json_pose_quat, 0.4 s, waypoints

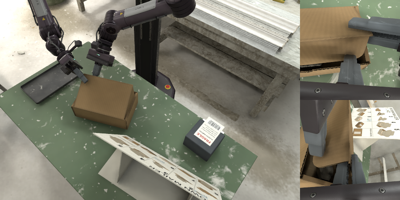R 553 -134 955, 51 81 -30, 50 0 86, 5. L 508 -115 927, 67 -18 -72, -25 -97 0, 0. Base. Camera 1129 254 1690, -59 -10 -80, -21 98 3
{"right": {"position": [0.553, -0.134, 0.955], "rotation": [0.037, 0.388, 0.707, 0.590], "gripper": 0.005}, "left": {"position": [0.508, -0.115, 0.927], "rotation": [0.050, 0.919, -0.118, 0.373], "gripper": 0.000}, "base": [0.000, 0.000, 0.000]}

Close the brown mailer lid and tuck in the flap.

{"right": {"position": [0.541, -0.134, 0.937], "rotation": [0.087, 0.336, 0.699, 0.625], "gripper": 0.000}, "left": {"position": [0.500, -0.113, 0.918], "rotation": [0.048, 0.920, -0.117, 0.372]}}
